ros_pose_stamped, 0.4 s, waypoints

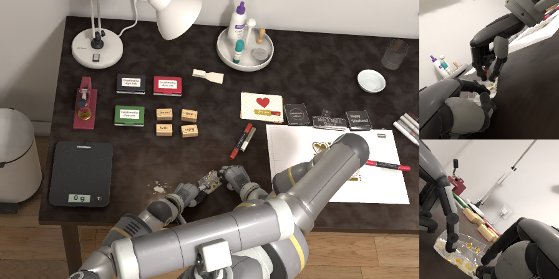R 457 -420 776, 56 -11 -82, 81 -15 57, 0, tips 13 33 104, 14 49 105, 5 37 63, -8 34 55, -18 33 50. L 462 -323 746, -9 -41 -91, -21 90 -39, 0, tips 27 -65 80, 24 -92 102, 5 -33 54, -8 -32 50, -18 -32 46. Camera -20 426 2360, 31 -48 -82, -72 -68 12
right_pose: {position: {x: 0.4566, y: -0.4202, z: 0.7758}, orientation: {x: 0.735, y: 0.608, z: 0.189, w: 0.234}}
right_gripper: {position: 0.0000}
right_thumb: {thumb_x: 0.0131, thumb_y: 0.0330, thumb_z: 0.1041}
right_index: {index_x: 0.0136, index_y: 0.0486, index_z: 0.1052}
right_middle: {middle_x: 0.0052, middle_y: 0.0367, middle_z: 0.0627}
right_ring: {ring_x: -0.0079, ring_y: 0.0338, ring_z: 0.0552}
right_little: {little_x: -0.0180, little_y: 0.0327, little_z: 0.0504}
left_pose: {position: {x: 0.4622, y: -0.3233, z: 0.7458}, orientation: {x: 0.096, y: -0.972, z: 0.205, w: 0.066}}
left_gripper: {position: 0.0000}
left_thumb: {thumb_x: 0.0273, thumb_y: -0.0655, thumb_z: 0.0796}
left_index: {index_x: 0.0242, index_y: -0.0925, index_z: 0.1017}
left_middle: {middle_x: 0.0046, middle_y: -0.0334, middle_z: 0.0536}
left_ring: {ring_x: -0.0084, ring_y: -0.0319, ring_z: 0.0496}
left_little: {little_x: -0.0184, little_y: -0.0317, little_z: 0.0456}

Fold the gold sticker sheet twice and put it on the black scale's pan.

right_pose: {position: {x: 0.4567, y: -0.4203, z: 0.7769}, orientation: {x: 0.735, y: 0.608, z: 0.188, w: 0.234}}
right_gripper: {position: 0.0029}
right_thumb: {thumb_x: 0.0111, thumb_y: 0.0265, thumb_z: 0.1051}
right_index: {index_x: 0.0135, index_y: 0.0485, index_z: 0.1059}
right_middle: {middle_x: 0.0047, middle_y: 0.0365, middle_z: 0.0624}
right_ring: {ring_x: -0.0082, ring_y: 0.0338, ring_z: 0.0546}
right_little: {little_x: -0.0177, little_y: 0.0327, little_z: 0.0506}
left_pose: {position: {x: 0.4626, y: -0.3217, z: 0.7431}, orientation: {x: 0.096, y: -0.973, z: 0.200, w: 0.065}}
left_thumb: {thumb_x: 0.0273, thumb_y: -0.0657, thumb_z: 0.0793}
left_index: {index_x: 0.0222, index_y: -0.0855, index_z: 0.1046}
left_middle: {middle_x: 0.0041, middle_y: -0.0333, middle_z: 0.0535}
left_ring: {ring_x: -0.0084, ring_y: -0.0320, ring_z: 0.0494}
left_little: {little_x: -0.0185, little_y: -0.0311, little_z: 0.0462}
